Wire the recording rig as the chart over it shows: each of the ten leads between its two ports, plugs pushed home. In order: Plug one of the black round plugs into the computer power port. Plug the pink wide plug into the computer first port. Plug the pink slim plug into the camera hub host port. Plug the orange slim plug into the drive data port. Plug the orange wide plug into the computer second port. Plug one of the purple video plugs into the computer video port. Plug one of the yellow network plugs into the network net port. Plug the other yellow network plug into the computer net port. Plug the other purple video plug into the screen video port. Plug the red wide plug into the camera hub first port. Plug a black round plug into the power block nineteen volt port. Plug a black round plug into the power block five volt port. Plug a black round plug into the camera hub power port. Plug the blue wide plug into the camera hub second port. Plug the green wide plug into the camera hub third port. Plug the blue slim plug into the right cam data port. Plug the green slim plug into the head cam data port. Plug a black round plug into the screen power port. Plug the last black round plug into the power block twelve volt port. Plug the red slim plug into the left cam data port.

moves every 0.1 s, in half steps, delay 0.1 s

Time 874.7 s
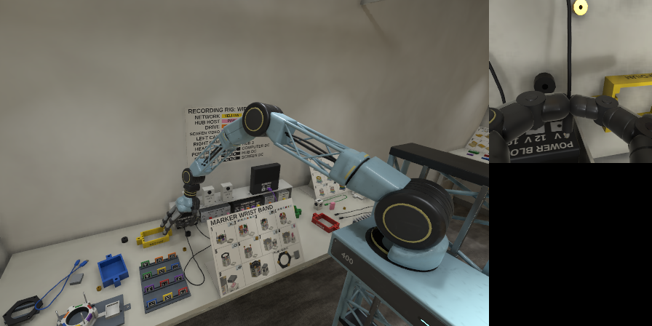C522 R427691491480597489414478455000t500488658i530594676m500508660r470595676e514543452

R493552515496500501500
R494534507498500502500
hold
hold
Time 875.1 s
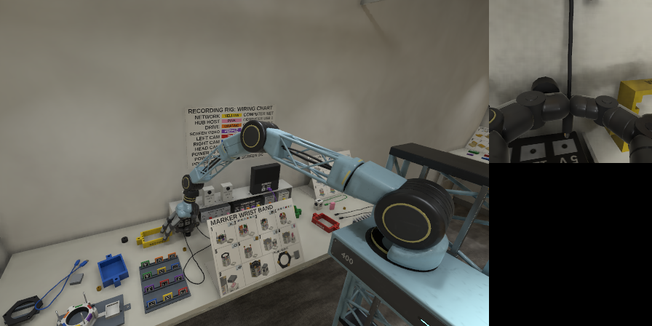C522 R426701494480597485414476456000t500488658i530594676m500508660r470595676e513559456

hold
R500500498502500500500
hold
hold
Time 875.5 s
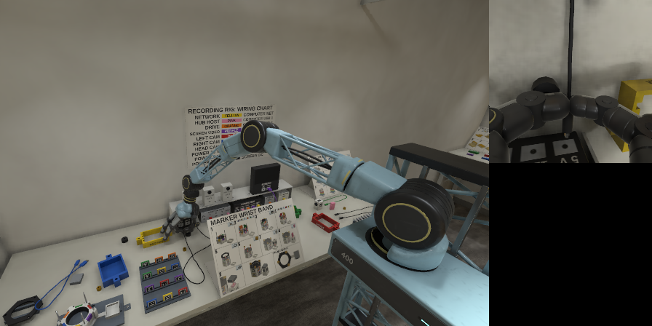C522 R426701494480597486414476455000t500488658i530594676m500508660r470595676e513559456

R500500502
R501500506
R500500508
R496500509
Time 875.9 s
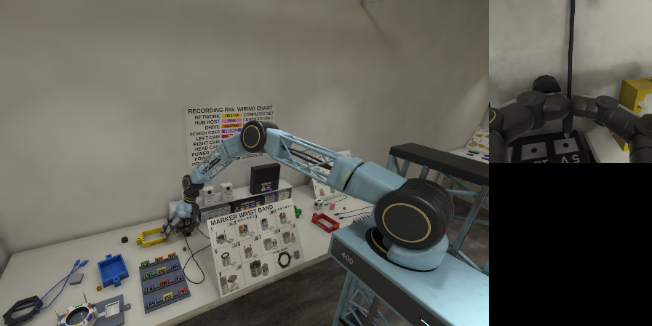C522 R426701495480597486414476455000t500488658i530594676m500508660r470595676e513559456

R494500509
R496500507
R499498506
R497498505
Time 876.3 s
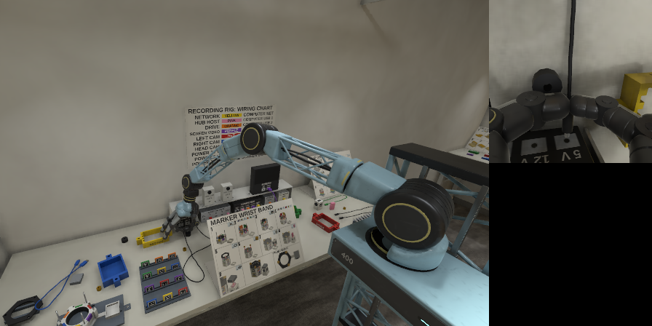C522 R425701496480597486414476455000t500488658i530594676m500508660r470595676e513561456

hold
R498500502
R500500502
R499500504
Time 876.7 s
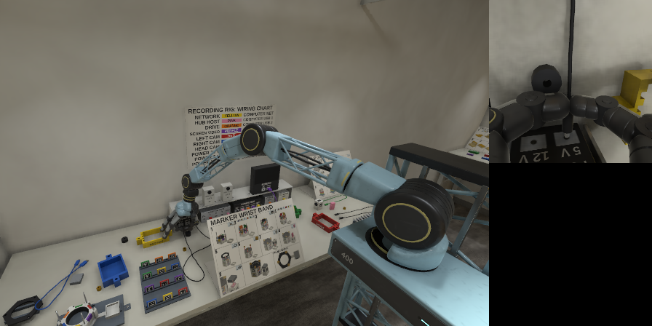C522 R424701497480597486414476455000t500488658i530594676m500508660r470595676e513562456

hold
hold
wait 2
R500498502
hold
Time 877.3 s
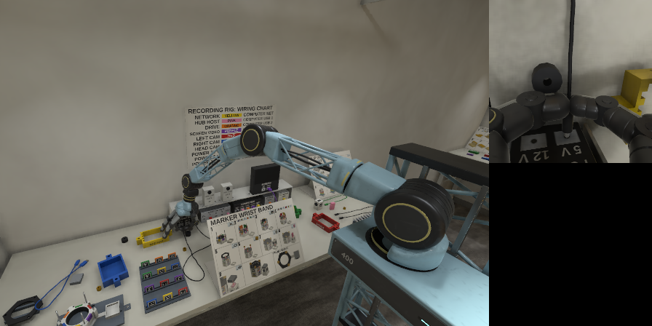C522 R424701497480597486414476455000t500488658i530594676m500508661r470595676e513562456

hold
R500498502
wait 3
R499498506502502502500t500512492m500480487
R498494508507502504500t500513492m500479486
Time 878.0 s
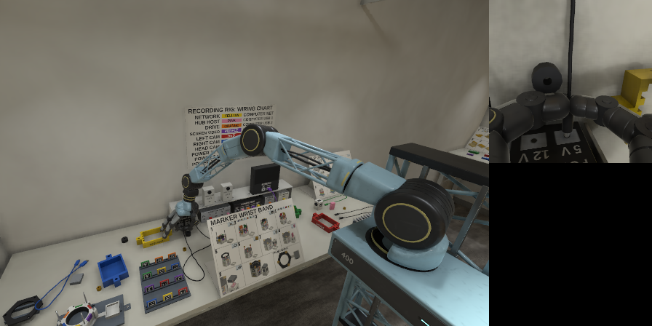C522 R424701498480597486414476455000t500488658i530594676m500508661r470595676e513562456

R498492508513504507500
R498490508515504507500t500514491m500479485
R498490510513504507500
R497490514
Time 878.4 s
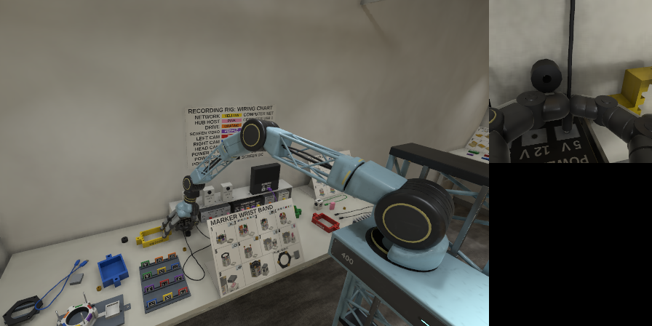C522 R424701498475597494414475455000t500487659i530595676m500507661r470595676e513557455

R497490514
R497490516
hold
R497492514
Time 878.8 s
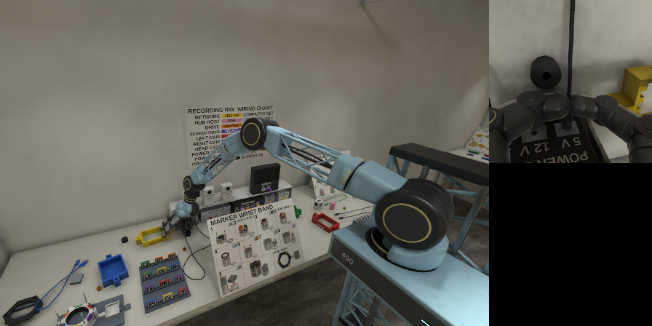C522 R423701499474597496414475455000t500487659i530595676m500507661r470595676e513556455

R497492512
R497492514
R497492514
R497492516
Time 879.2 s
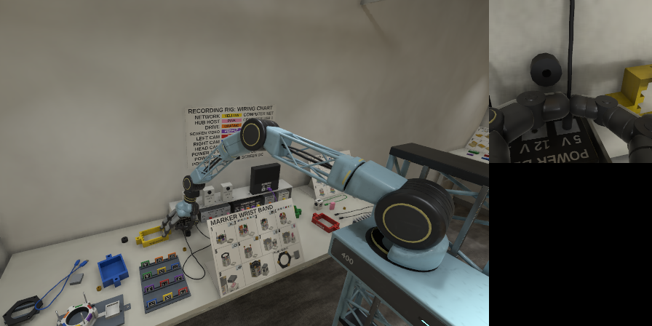C522 R423701499475597495414475455000t500487659i530595676m500507661r470595676e513557455

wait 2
R498492510
R501492506
R502492502502500500500t500510493i500505498m500485489r500507496
R504492501t500500497i500520489m500499495r500517491
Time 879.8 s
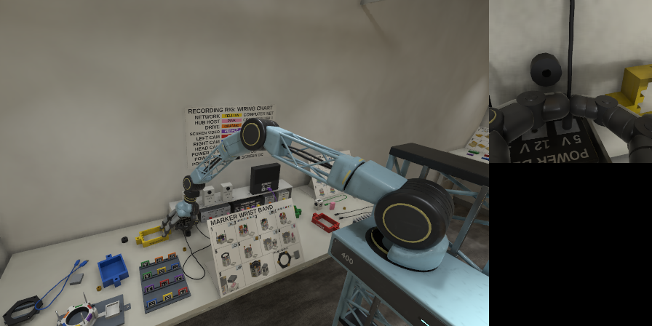C522 R423701499474597496414475456000t500487659i530595676m500507661r470595676e513556455

Rt500494499i500523486m500509499r500522487
R502494498t500493499i500520487m500510499r500519487
R503490497t500493500i500513490m500510500r500512491
R504484493t500496500i500507494m500504500r500508493
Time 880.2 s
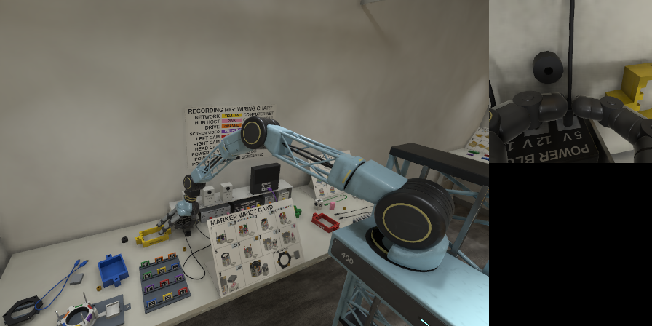C522 R424699500474597496414475455007t500483658i530617663m500514660r470617664e513555455

R504470493t500499500
R506456491500504500500i500504496
R521436486502520498500e514424491
R539420480502536498500e524396485
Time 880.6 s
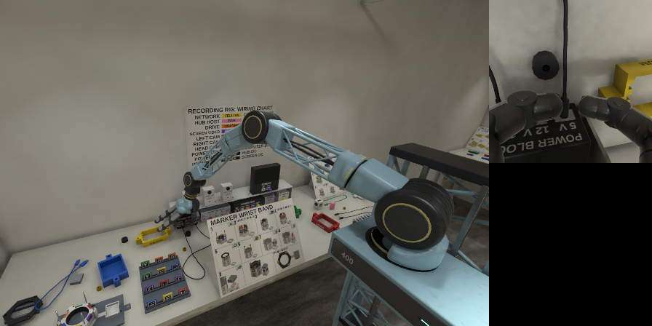C522 R424694498474597497413475456014t500480657i530621661m500518660r470624657e514548454

R551414474503546497500e516382463
R554418469503552497500
R555426465503560495500
R563432462504566493500
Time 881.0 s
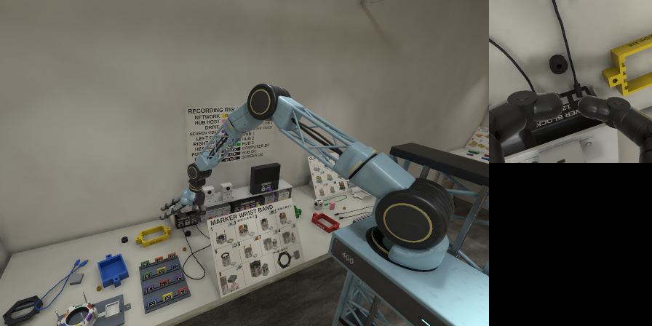C522 R434676493476597507404477486014t500480658i530621660m500518660r470624657e517524446

R570448462504568493500
R569474466502568492500
R564510471500566490500
R555548473500564490500
